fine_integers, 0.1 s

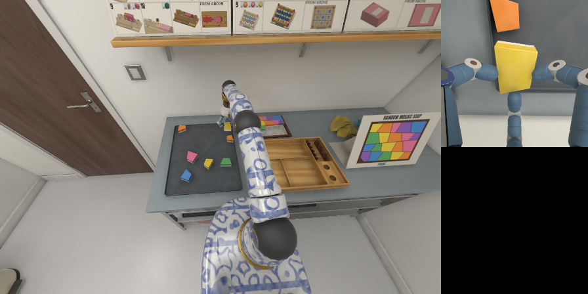R 703 60 83, -1 0 -100, 47 88 0, 37, tips 0 -30 133, 26 17 134, -17 10 129. Base. Camera 15 146 745, 61 -4 -79, -6 -100 0
70327,5980,8306,-7571,-30431,-29,3748,0,-3011,13323,2570,1690,13369,-1674,969,12886,0,0,0

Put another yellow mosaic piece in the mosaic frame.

70076,3396,8577,-1215,-31331,-9,2209,0,-2145,12850,1891,550,12860,-1660,956,12885,1,0,0
